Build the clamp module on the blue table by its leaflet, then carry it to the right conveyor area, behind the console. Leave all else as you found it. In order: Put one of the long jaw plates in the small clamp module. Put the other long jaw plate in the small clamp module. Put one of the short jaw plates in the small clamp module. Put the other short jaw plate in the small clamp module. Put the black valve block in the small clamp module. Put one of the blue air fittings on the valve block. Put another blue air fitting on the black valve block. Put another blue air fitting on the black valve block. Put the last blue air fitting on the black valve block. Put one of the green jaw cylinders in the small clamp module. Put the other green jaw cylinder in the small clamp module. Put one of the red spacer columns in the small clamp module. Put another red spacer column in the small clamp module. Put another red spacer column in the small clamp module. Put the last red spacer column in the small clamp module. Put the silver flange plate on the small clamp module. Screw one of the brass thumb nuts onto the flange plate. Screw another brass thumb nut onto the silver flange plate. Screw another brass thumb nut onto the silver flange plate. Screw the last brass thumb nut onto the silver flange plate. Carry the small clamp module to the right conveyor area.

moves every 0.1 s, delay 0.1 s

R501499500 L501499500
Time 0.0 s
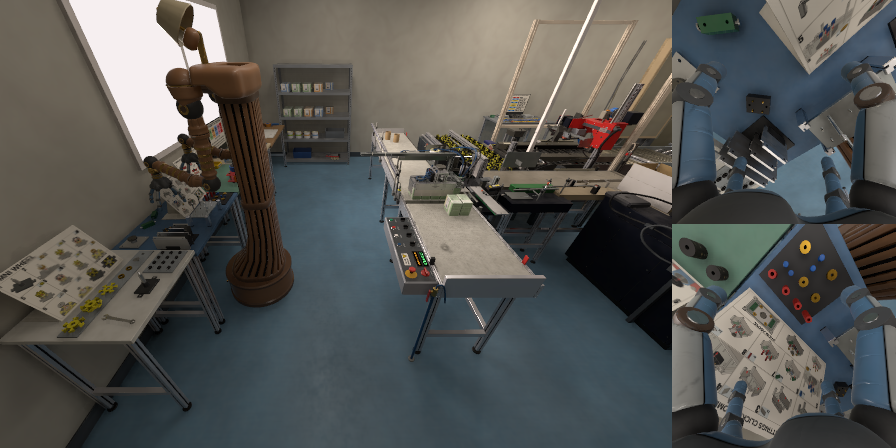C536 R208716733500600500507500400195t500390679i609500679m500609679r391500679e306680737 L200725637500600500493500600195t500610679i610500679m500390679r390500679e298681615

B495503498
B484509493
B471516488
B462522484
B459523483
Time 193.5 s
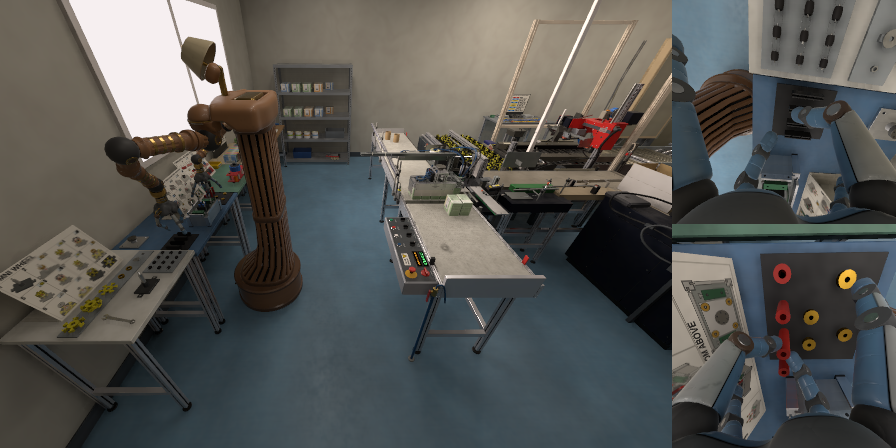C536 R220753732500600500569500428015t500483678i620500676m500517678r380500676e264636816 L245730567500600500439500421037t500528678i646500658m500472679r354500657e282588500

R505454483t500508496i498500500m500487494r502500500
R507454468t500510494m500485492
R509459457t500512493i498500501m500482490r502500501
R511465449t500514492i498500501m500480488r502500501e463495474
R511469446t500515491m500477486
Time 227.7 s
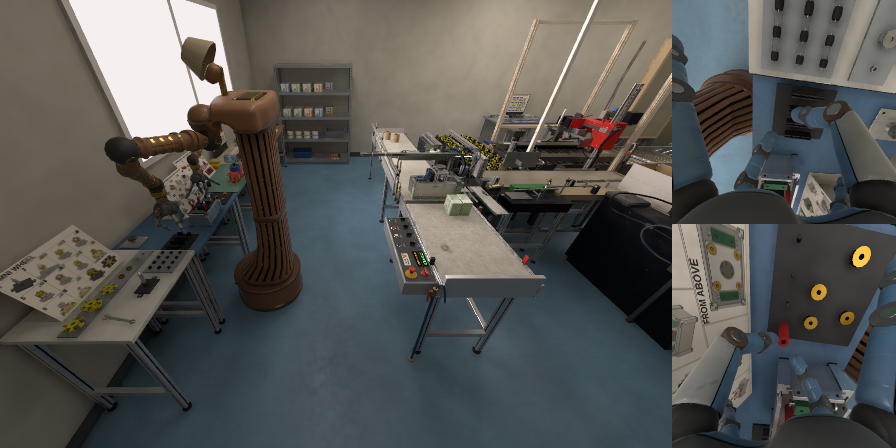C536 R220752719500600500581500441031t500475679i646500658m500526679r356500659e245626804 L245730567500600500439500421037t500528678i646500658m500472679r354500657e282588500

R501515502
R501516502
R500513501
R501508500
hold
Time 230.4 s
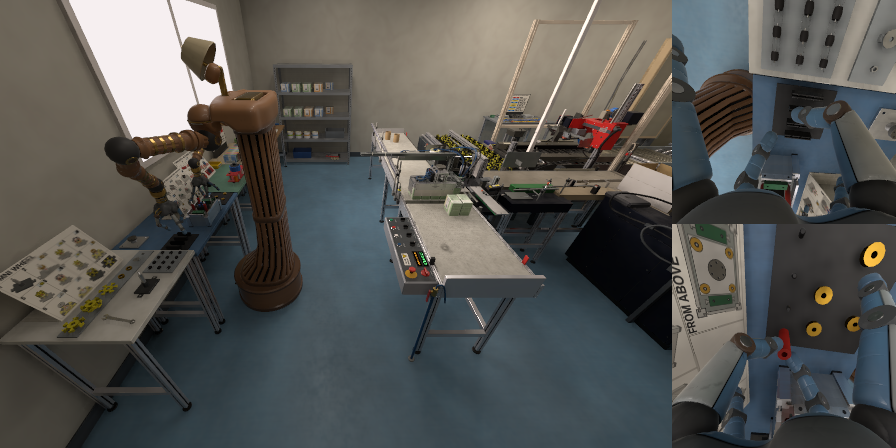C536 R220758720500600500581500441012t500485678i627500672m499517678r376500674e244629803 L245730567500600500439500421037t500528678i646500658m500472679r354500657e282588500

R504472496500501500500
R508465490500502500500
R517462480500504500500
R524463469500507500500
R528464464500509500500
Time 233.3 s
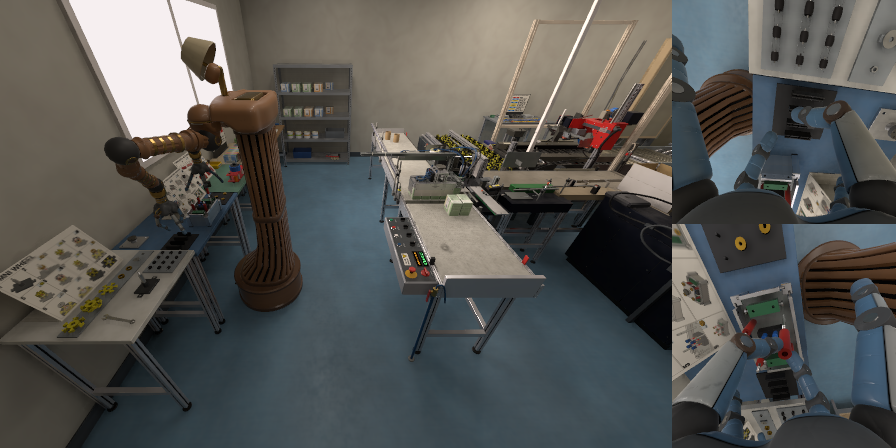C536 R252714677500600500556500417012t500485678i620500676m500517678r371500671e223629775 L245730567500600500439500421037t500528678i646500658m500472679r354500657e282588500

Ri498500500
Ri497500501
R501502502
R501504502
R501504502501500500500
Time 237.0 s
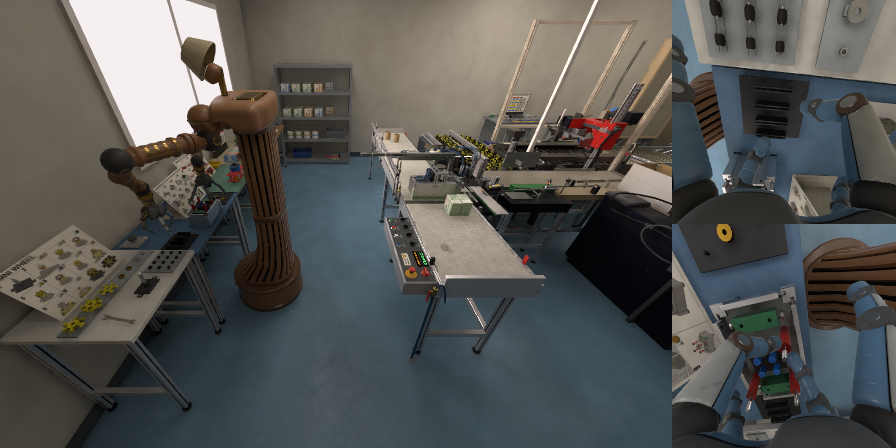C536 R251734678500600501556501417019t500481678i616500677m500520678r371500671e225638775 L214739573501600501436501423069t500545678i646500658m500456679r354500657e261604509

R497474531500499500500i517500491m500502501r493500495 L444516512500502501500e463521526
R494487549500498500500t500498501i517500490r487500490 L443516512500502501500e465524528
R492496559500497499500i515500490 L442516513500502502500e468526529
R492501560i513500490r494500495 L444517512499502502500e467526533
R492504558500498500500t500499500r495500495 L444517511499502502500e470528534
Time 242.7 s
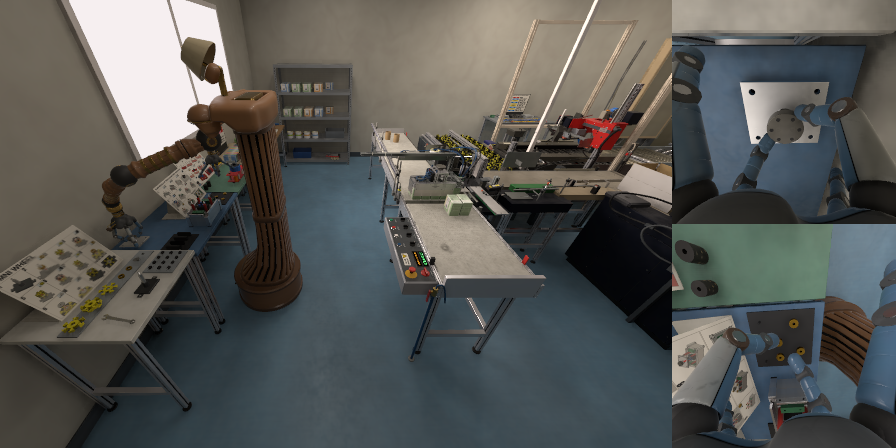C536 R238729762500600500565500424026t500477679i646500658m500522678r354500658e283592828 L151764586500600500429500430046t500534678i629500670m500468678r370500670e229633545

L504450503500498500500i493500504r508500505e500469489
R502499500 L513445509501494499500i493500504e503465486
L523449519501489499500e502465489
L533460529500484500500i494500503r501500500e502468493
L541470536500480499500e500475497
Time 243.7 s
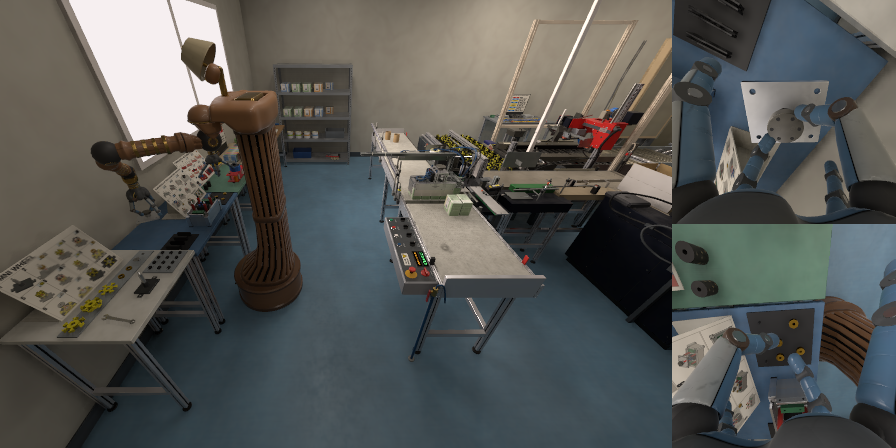C536 R238729762500600500566500424026t500477679i646500658m500522678r354500658e283592828 L183727613499600499478499403046t500534678i616500677m500469678r382500676e230602538

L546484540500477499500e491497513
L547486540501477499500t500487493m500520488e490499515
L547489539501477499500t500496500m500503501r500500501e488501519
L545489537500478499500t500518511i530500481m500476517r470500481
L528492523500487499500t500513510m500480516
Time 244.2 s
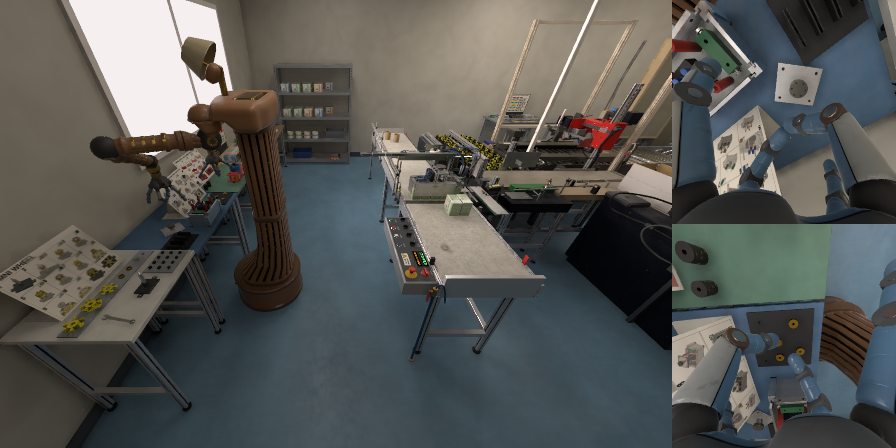C536 R239729762500600500565500424026t500477679i646500658m500522678r354500658e283592828 L208720635499600499523499403000t500513670i617500676m500497664r383500676e225601546

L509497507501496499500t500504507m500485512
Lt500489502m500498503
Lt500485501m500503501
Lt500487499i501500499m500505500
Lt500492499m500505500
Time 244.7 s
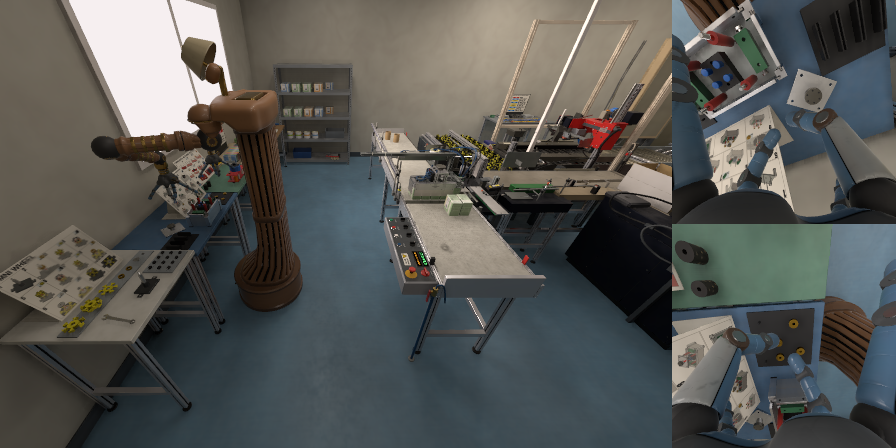C536 R238729762500600500566500424026t500477679i646500658m500522678r354500658e283592828 L212718639500600500530500405013t500513680i645500658m500480679r355500658e224601547

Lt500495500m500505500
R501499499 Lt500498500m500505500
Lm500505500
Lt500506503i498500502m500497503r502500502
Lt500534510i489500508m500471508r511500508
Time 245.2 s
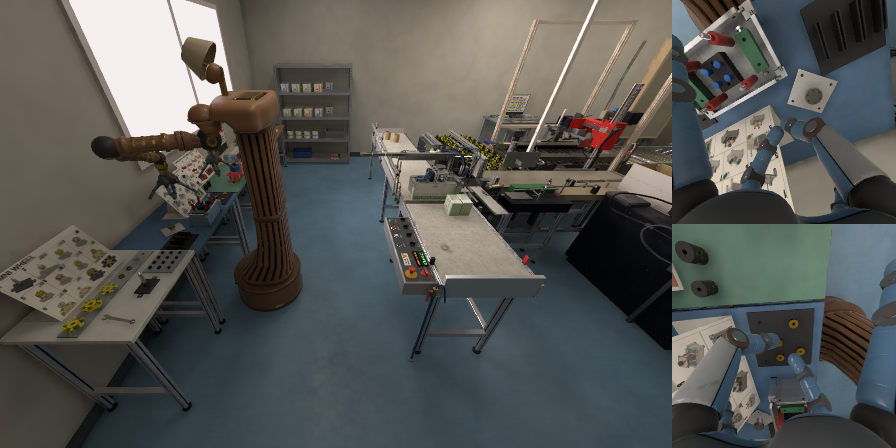C536 R238729762500600500565500424026t500477679i646500658m500522678r354500658e283592828 L212718640500600500530500405000t500506679i646500658m500487679r355500658e224601547

Lt500569510i476500516m500437508r523500516
Lt500585498i475500516m500421500r528500517
Lt500562492i475500513m500431492r525500513
Lt500534491i484500507
Lt500515494m500481493
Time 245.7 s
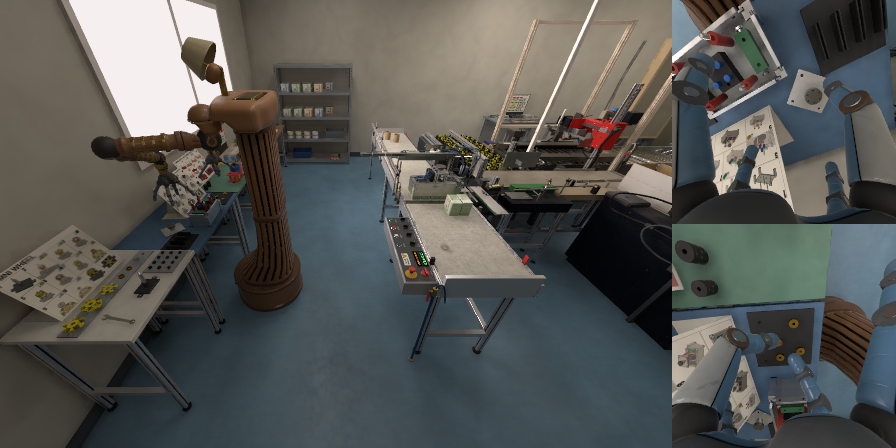C536 R238729762500600500566500424026t500477679i646500658m500522678r354500658e283592828 L212718640500600500530500405178t500599683i615500677m500401683r386500677e224601547

Lt500508497
Lt500505498
hold
Lt500498500i499500500m500501500r501500500
L500501497t500491500i493500500m500507500r507500500
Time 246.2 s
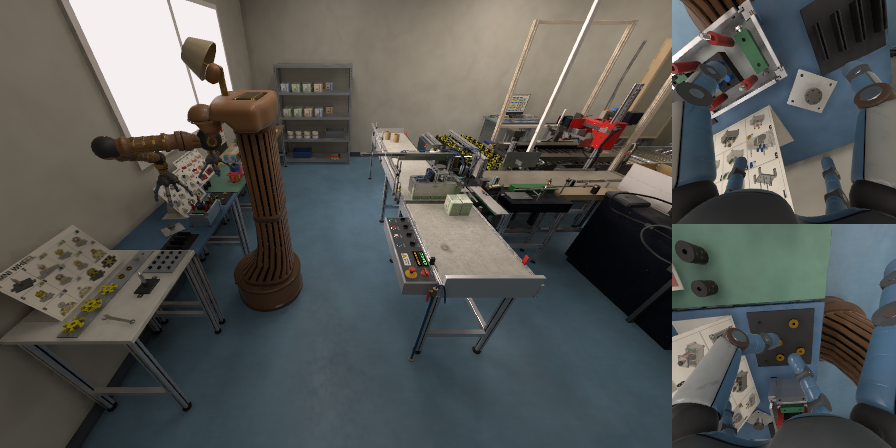C536 R238729762500600500565500424026t500477679i646500658m500522678r354500658e283592828 L212718640500600500530500405195t500611679i610500679m500390679r390500679e224601547

L498503495t500487500i488500500m500512500r512500500
L497505494t500489500i488500500m500512500r512500500
L496506492t500492500i489500500m500511500r511500500
L495508491t500495500i489500500m500512500r511500500
L494509490t500495500i489500500m500512500r511500500
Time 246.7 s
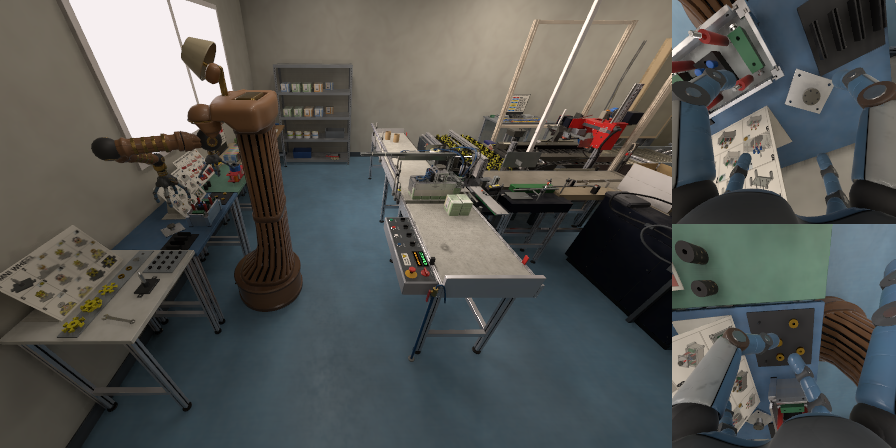C536 R238729762500600500565500424026t500477679i646500658m500522678r354500658e283592828 L210721637500600500530500405169t500595679i594500679m500407679r406500679e225603545

L492510489500501501500t500494500i489500500m500512500r511500500
L492511489t500493500i488500500m500512500r511500500
L492513488500501500500t500492500i488500500m500512500r511500500
L491514487t500491500i488500500m500512500r511500500e502506496
L491516487t500491500i488500500m500512500r512500500e502508497
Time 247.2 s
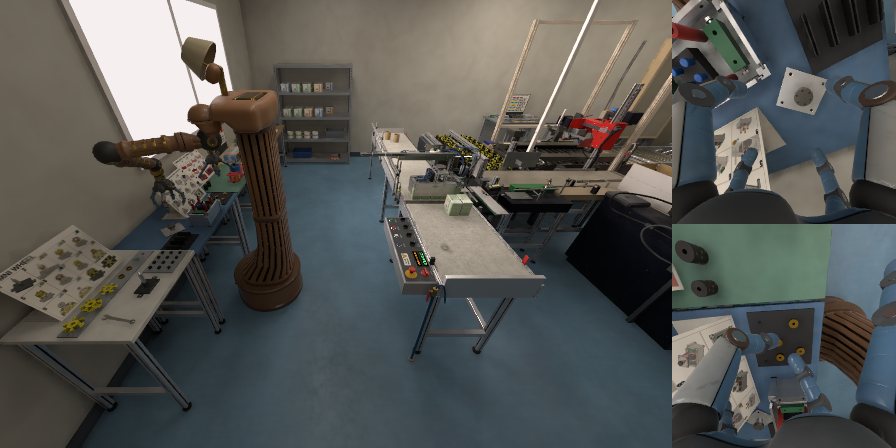C536 R238729762500600500565500424026t500477679i646500658m500522678r354500658e283592828 L205728631500600500528500404139t500584679i576500679m500426679r423500679e227607542

L491518486t500491500i488500500m500512500r512500500e502510497
L491519487500501501500t500491500i488500500m500512500r512500500
L491519488t500491500i488500500m500512500r512500500
L493521489t500489500i488500500m500512500r512500500
L495521491t500488500i488500500m500512500r512500500
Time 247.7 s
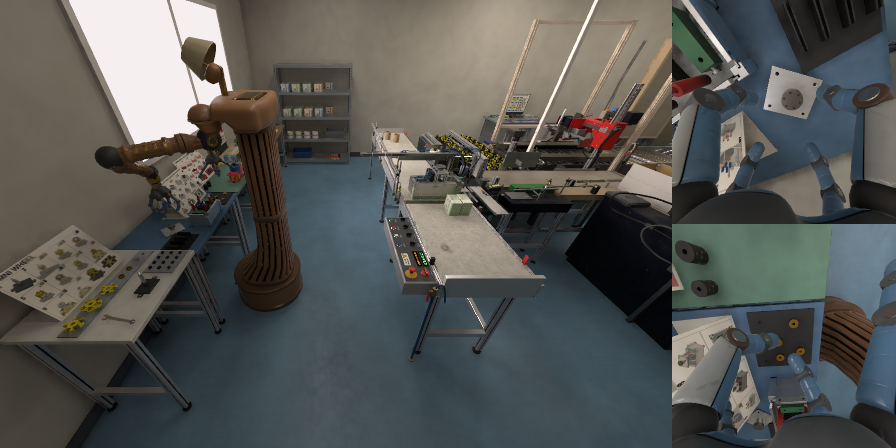C536 R238729762500600500565500424026t500477679i646500658m500522678r354500658e283592828 L200739625500600500527500404107t500570679i558500679m500443679r441500679e228614541

L497521494t500488500i488500500m500512500r513500500
L498520496t500488500i494500500m500505500r511500500e498513505
L500519498t500487500i494500500m500506500r506500500e498512505
L501517499t500487500i496500500r504500500e499513504
L501516499t500497499i494500498m500506498r506500498e499512504
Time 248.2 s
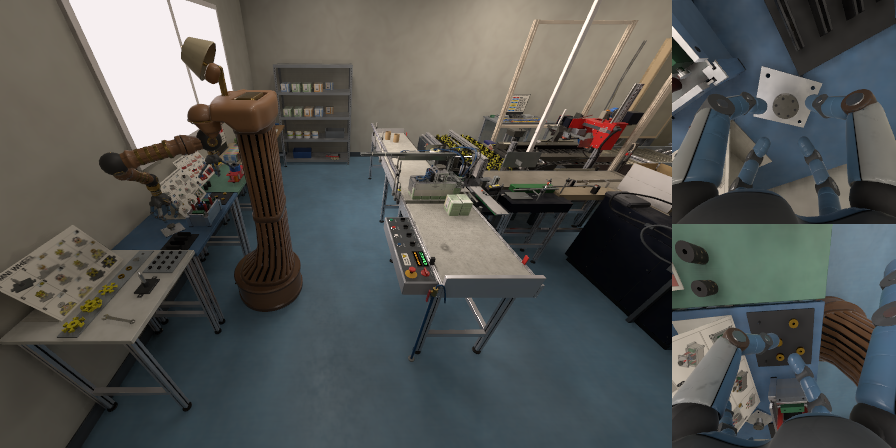C536 R238729762500600500565500424026t500477679i646500658m500522678r354500658e283592828 L198751622500600500528500404074t500549679i544500679m500456679r456500679e228621542

L501514499t500490496i482500494m500518494r518500494
L501512499t500499500i499500500m500501500r501500500
L502510499t500491498i491500497m500509497r509500497
L501508499t500502502i509500503m500491503r491500503
L501507499t500500501
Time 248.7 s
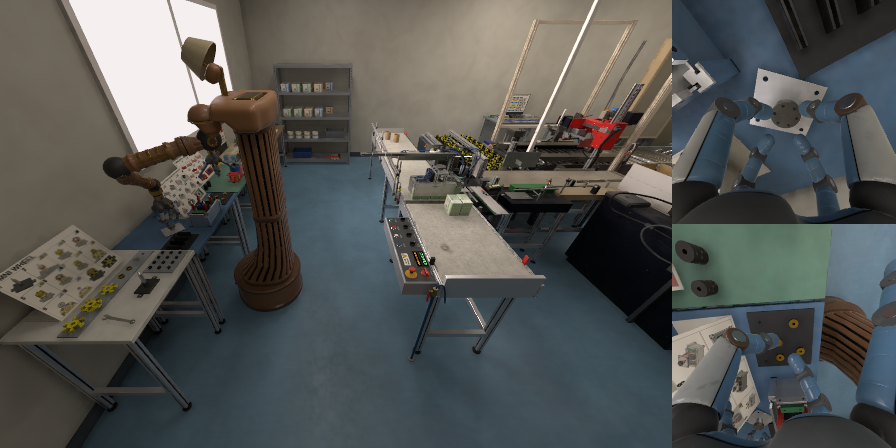C536 R238729762500600500566500424026t500477679i646500658m500522678r354500658e283592828 L198758622500600500528500404053t500540677i534500676m500467676r467500676e228626544

L501504499
Li503500501
hold
hold
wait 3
L501510499
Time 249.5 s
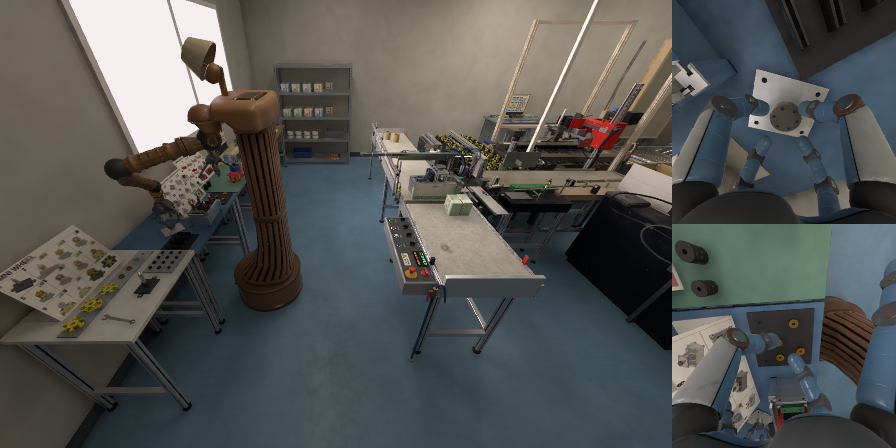C536 R238729762500600500565500424026t500477679i646500658m500522678r354500658e283592828 L198760622500600500528500404063t500541679i542500679m500459679r459500679e228627544

L501521498501501499500
L502523498e499516508
L501519499
L501511499500500501500
hold
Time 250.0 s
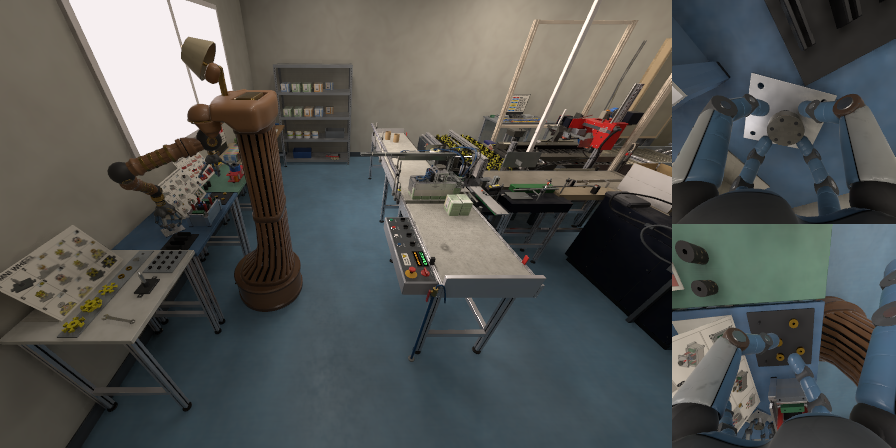C536 R238729762500600500565500424026t500477679i646500658m500522678r354500658e283592828 L198770622501600500527500404063t500541679i542500679m500459679r459500679e228634546

hold
hold
Lt500498500i497500500m500503500r503500500
Lt500496500i495500500m500505500r505500500
Lt500496500i495500500r505500500
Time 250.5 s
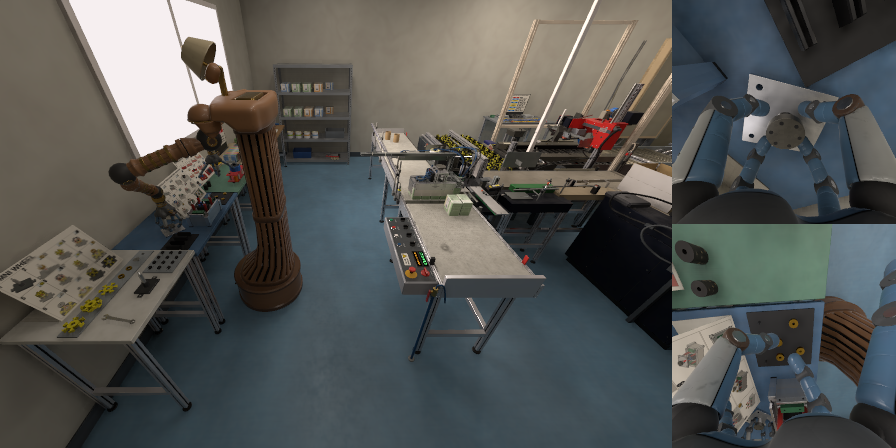C536 R238729762500600500565500424026t500477679i646500658m500522678r354500658e283592828 L198770622500600500527500404059t500539679i539500679m500461679r461500679e228634546

Lt500496500i495500500m500505500r505500500
Lt500496500i495500500m500505500r505500500
Lt500496500i495500500m500505500r505500500
Lt500496500i495500500m500505500r500500499
Lt500501500i495500500m500505500
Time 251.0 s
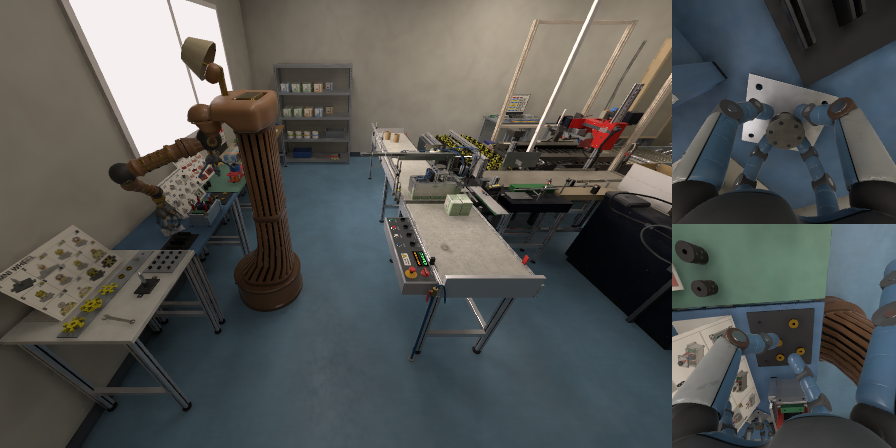C536 R238729762500600500565500424026t500477679i646500658m500522678r354500658e283592828 L198770622500600500527500404047t500534679i532500679m500467679r465500679e228634546

Lt500501500i495500500m500500499
Li494500500
Lt500491497i489500495m500513495r512500496
Lt500483493i478500488m500525489r523500490
Lt500478489i470500480m501533482r532500483
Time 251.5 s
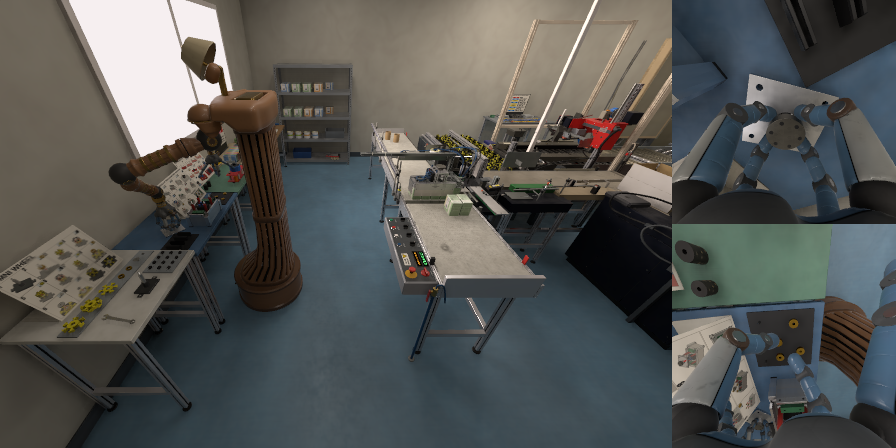C536 R238729762500600500565500424026t500477679i646500658m500522678r354500658e283592828 L198770622500600500527500404036t500530677i524500677m499474677r470500677e228634546

L501497500i475500484m501526485r526500486
Li479499487r522499488
L501496500t500486493
L501496500i480499488
hold
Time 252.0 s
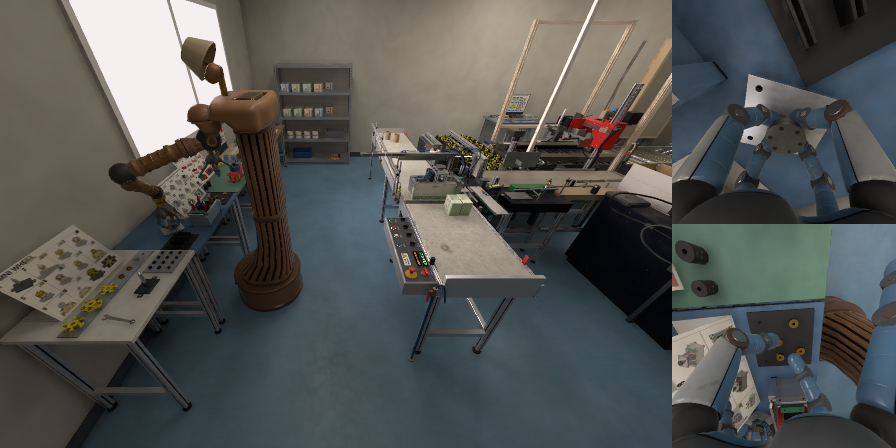C536 R238729762500600500565500424026t500477679i646500658m500522678r354500658e283592828 L198770622500600500527500404030t500526675i521500675m500477676r473500675e228634546

hold
L501489499
L501479499
L501467499
L502460499e498473494
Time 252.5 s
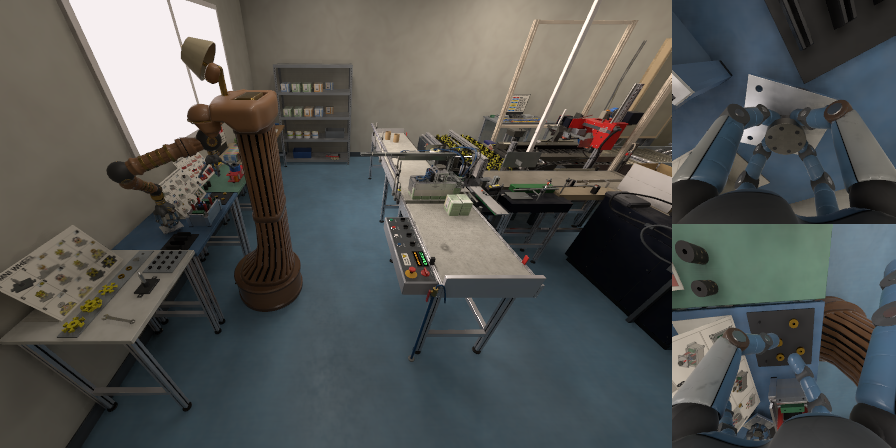C536 R238729762500600500566500424026t500477679i646500658m500522678r354500658e283592828 L198762622500600500527500404030t500526675i521500675m500477676r473500675e229629544

L501452499i481499489m500524486e498467494
L502447501500499500500e500465493
L506445505500497500500e501467494
L513446511500494500500e500470498
L524454521500488500500e497478502
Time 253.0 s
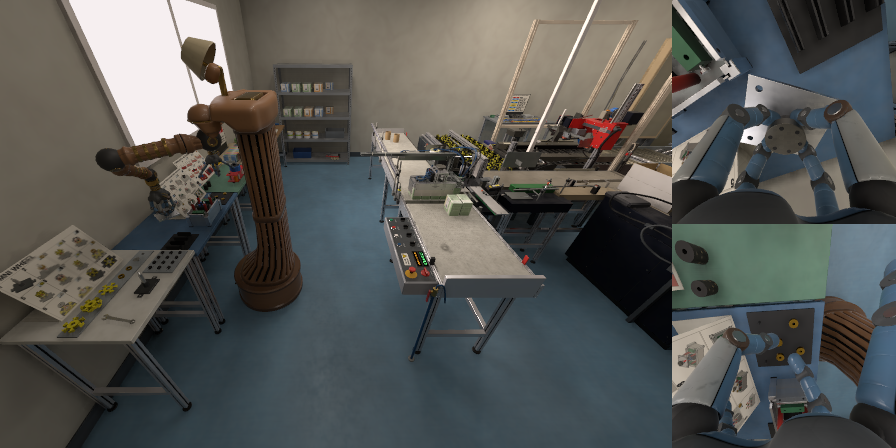C536 R238729762500600500565500424026t500477679i646500658m500522678r354500658e283592828 L201734625499600500532500405030t500526675i521500675m500477676r473500675e229610539

L532464530501484500500e494486509
L537476536501481500500e489497517
L539483538501479500500e487507521
Re497501499 L542489539501479500500i482499490m501525485r522500488e485515525
Re497501499 L542492539501479500500e484519529
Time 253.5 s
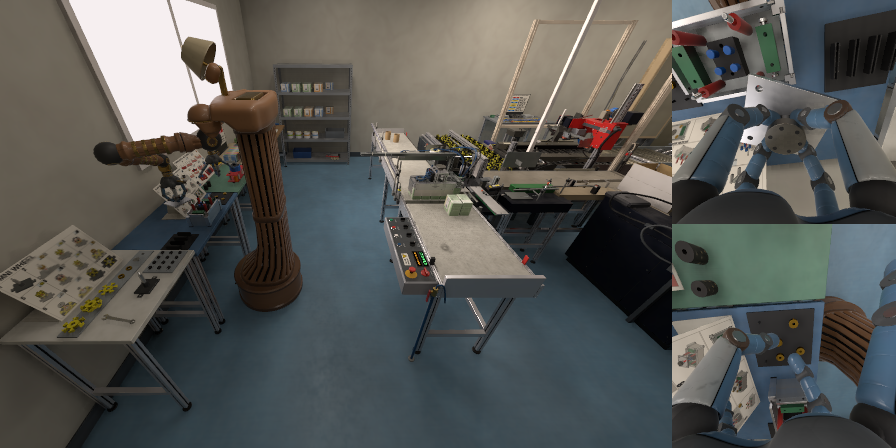C536 R238729762500600500565500424026t500477679i646500658m500522678r354500658e283592828 L221721644498600501564502423030t500526675i521500675m500477676r473500675e224609548

L541494538501479500500e485523532
L540496536501480500500e486524534
L536498532501482500500e488522533
L529501526501485500500e491520528
L518507515501491500500e496517517
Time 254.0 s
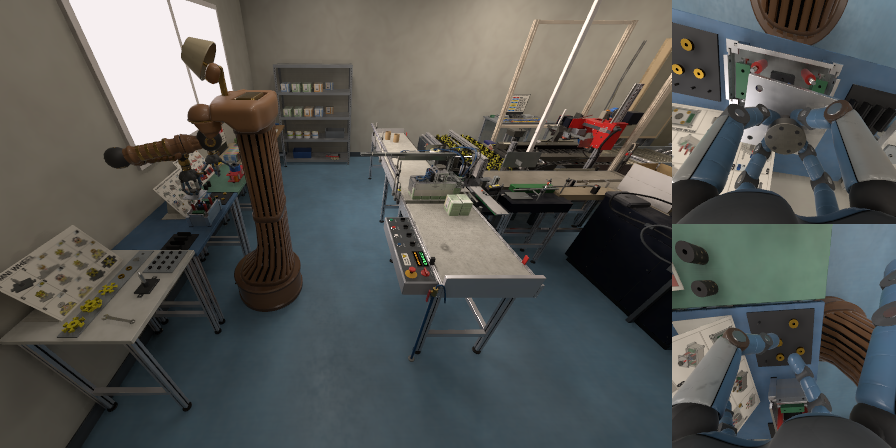C536 R238729762500600500565500424026t500477679i646500658m500522678r354500658e283592828 L240721664497600501587503451030t500526675i521500675m500477676r474500675e216622566

L507512505e500514507
L502508499e501507501
Le501502500
hold
hold
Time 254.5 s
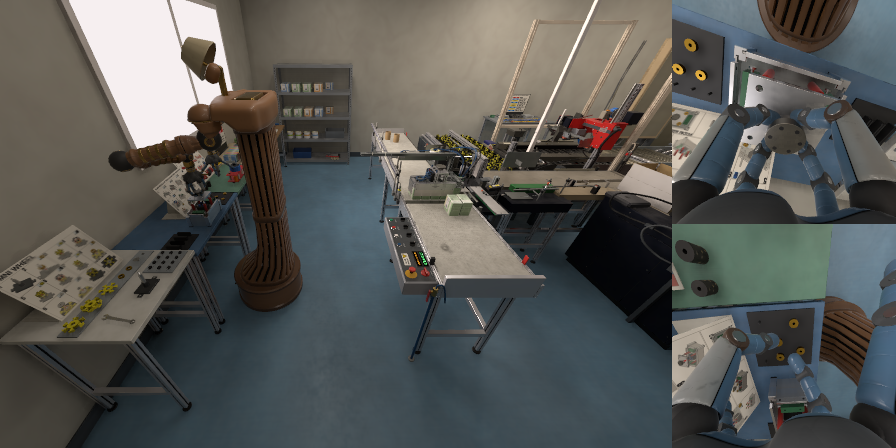C536 R238729762500600500566500424026t500477679i646500658m500522678r354500658e282592828 L242725665497600502588503453030t500526675i521500675m500477676r474500675e216626568

Li483499491m500525484
hold
L501499498
L501500498
hold
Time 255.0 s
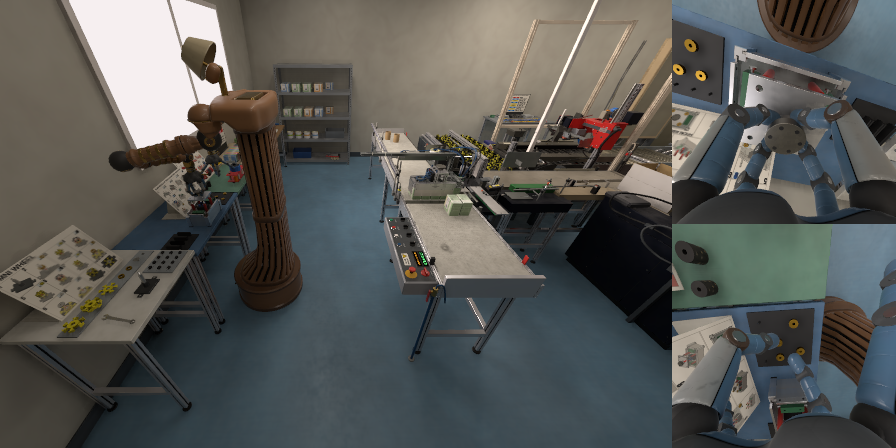C536 R238729762500600500565500424026t500477679i646500658m500522678r354500658e283592828 L242725665497600502588503453029t500526675i521501675m500477676r474500675e216626568

hold
hold
L501498499
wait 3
L501500499500499500500t501486492i484498492m500526484
L501502499
L501503499500499501500
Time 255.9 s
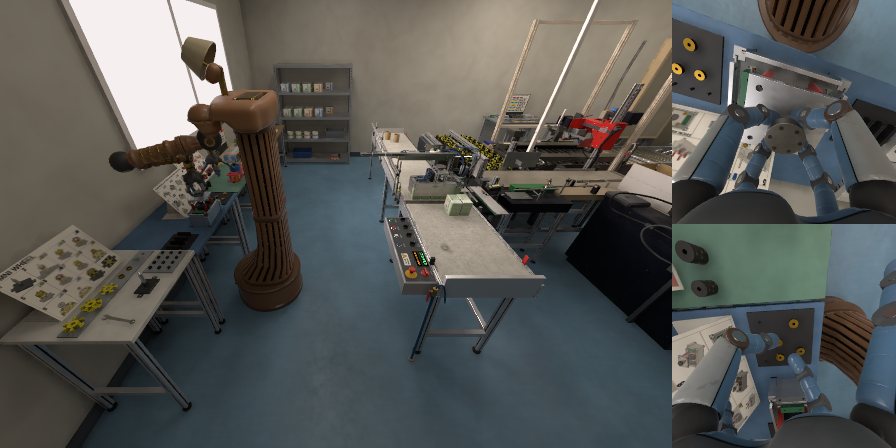C536 R238729762500600500565500424026t500477679i646500658m500522678r354500658e283592828 L242726665498600502589503454029t500526675i521500675m500477676r474500675e217627568

L501503499
L501503499e499499502
L501503499
L501503499
L501503499
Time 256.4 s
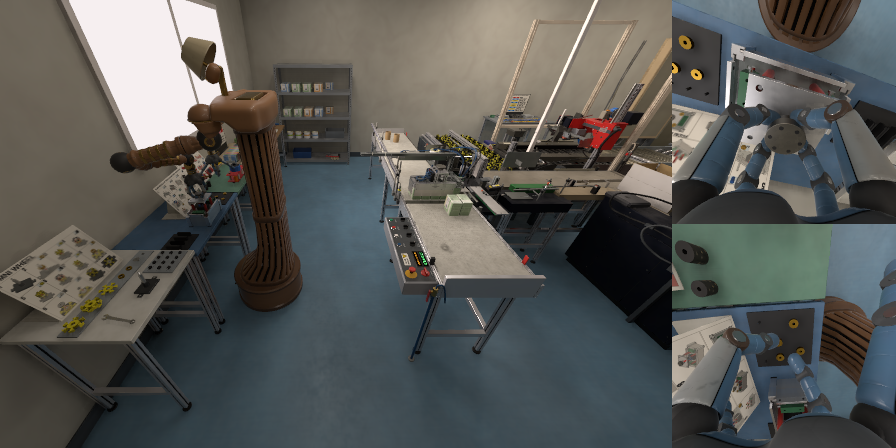C536 R238729762500600500565500424026t500477679i646500658m500522678r354500658e283592828 L242730665497600502589504455029t500526675i521500675m500477676r474500675e217628568

L501503499
L501503499
L501503499
L501503499
L502503499
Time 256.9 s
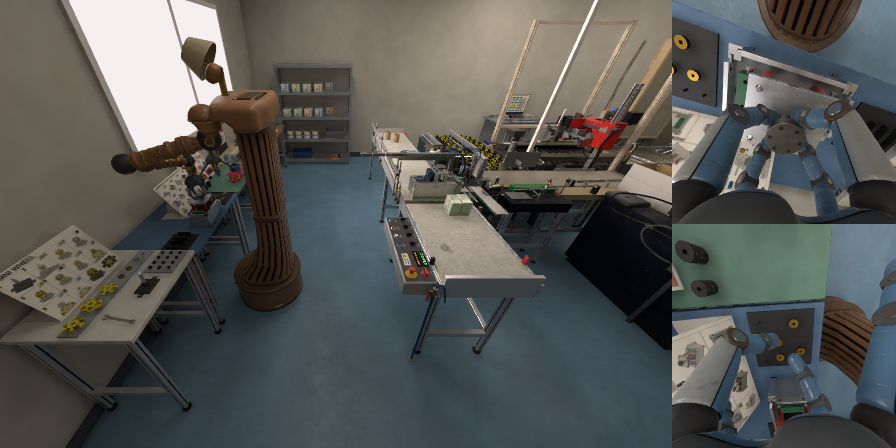C536 R238729762500600500566500424026t500477679i646500658m500522678r354500658e283592828 L241733665497600502589504455029t500526675i521500675m500477676r474500675e217630569

L502503499t501486492m500527483r521501488
L501503498
L501502498
L501500499
hold
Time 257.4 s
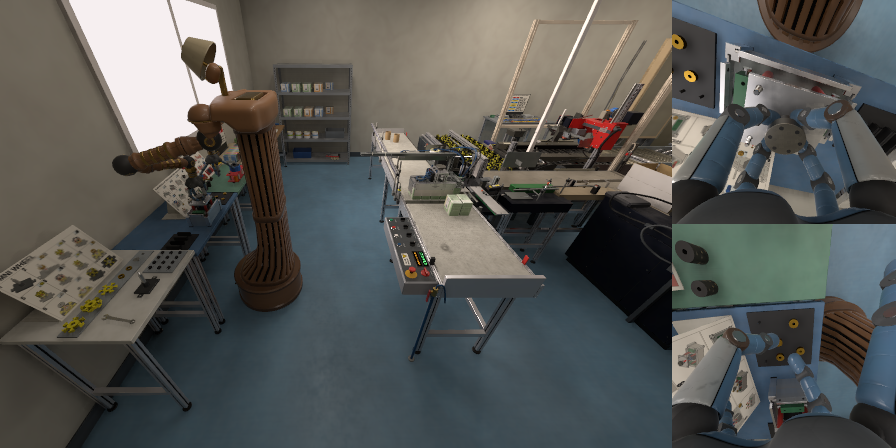C536 R238729762500600500566500424026t500477679i646500658m500522678r354500658e283592828 L242735665497600502589504455029t500526675i521500675m500477676r474500675e217632569

hold
L501498499
hold
Lt501485492m499527482
Lt501485492
Lt501485492
Lt501485492
Lt501485492i485498493
Lt501485492
L501499499t501490494i489499495m500520488r515500492
Lt500497498i497500498m500506497r505500498
Lt500501500i501500500m500499500r499500500
Lt500501500i501500500m500499500r499500500
Lt500502500i501500500m500499500r499500500
Lt500502500i502500499m500498499r498500499
Lt500508501i510500500m500491500r493500500
Lt500514503i516500502m500484502r486500502
Lt500516503i515500503r488500503
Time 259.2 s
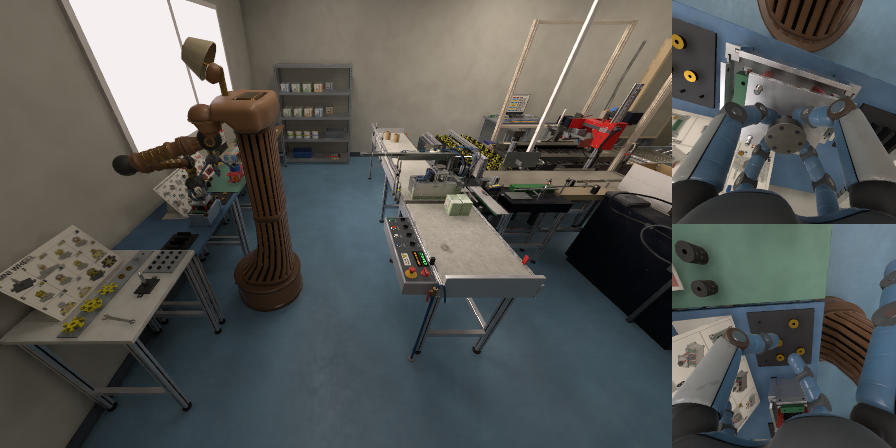C536 R238729762500600500565500424026t500477679i646500658m500522678r354500658e282592828 L241734665497600502589504455043t500532676i528501676m500470676r468501675e217632569

Lt500515504r494500503
Lt500513503m500497501
Li502499501
Lt500509503r500499500
hold
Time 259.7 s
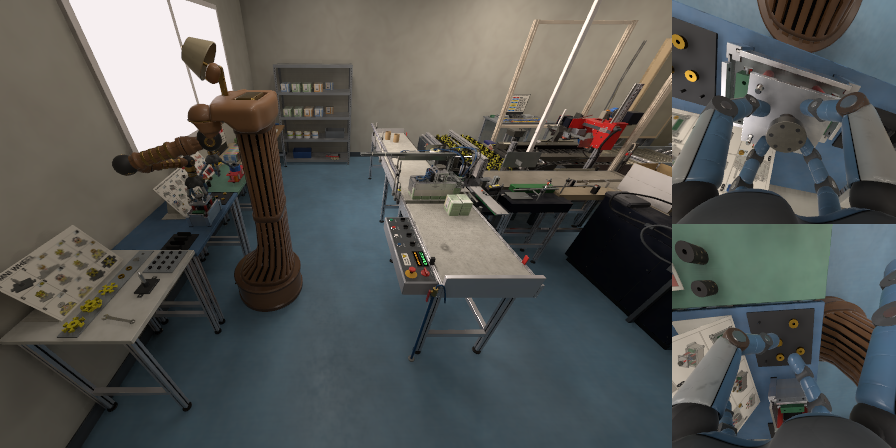C536 R238729762500600500565500424026t500477679i646500658m500522678r354500658e282592828 L241734665497600501589503455068t500546678i541500679m500458678r459500679e217631569

Lt500506503i501500500
R502500498500501500500t500496500m500504500 Lt500502501i502500500m500499500r499500500
R504506492500504501500t500495500m500506500 L502502498t500499500i498500499m500502499r502500499
R506514485500508502500 L502501498t500495498i492500497m500508497r508500497
R509521479500511502500 Lt500491497i485500495m500514495r514500495
R511526474500514503500 L501497499t500489496i483500494m500517494r516500494
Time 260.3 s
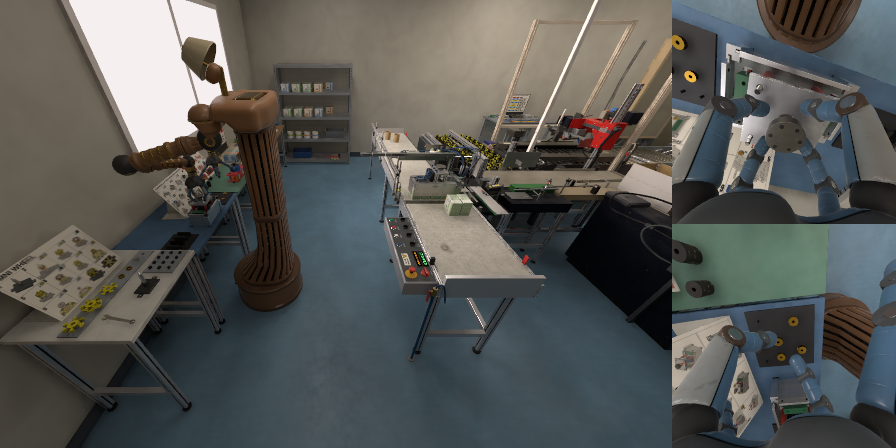C536 R240734758499600500558501419036t500472679i646500658m500528678r354500658e282603829 L242734665497600501589503455060t500542677i537500677m500463677r463500677e217631569

R514531469499517503500 L501488499t500502502i508500503m500492503r492500503
R516535465499519504500 L502478497500501500500i514500505m499486505r486500505
R515536464499520504500 L502471490500505500500i515500504m499484505r485499504
R515534466499519504500 L503474478500511500500i507500501m500493502r494500501e503472480
R513530470499517503500 L502487461500519500500i501500500m500499500r499500500e509467468
